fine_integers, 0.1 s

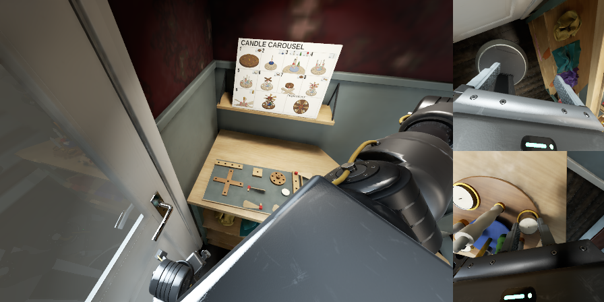R -3 -794 51, 0 -1 -100, -27 -96 1, 36. L 253 -19 60, 13 -22 -97, 7 -97 23, 110. Base. Head -38 47. Camera 114 -50 748, 54 -42 -73, -62 -79 0
-334,-79380,5104,31062,-4344,12,3601,25298,-1869,5965,29042,1301,1791,11000,0,0,0,-6644,8138

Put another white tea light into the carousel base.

-191,-79391,4872,31063,-4340,14,2638,25268,-1858,5971,29042,1300,1794,11000,-4,-8,-1,-6642,8138
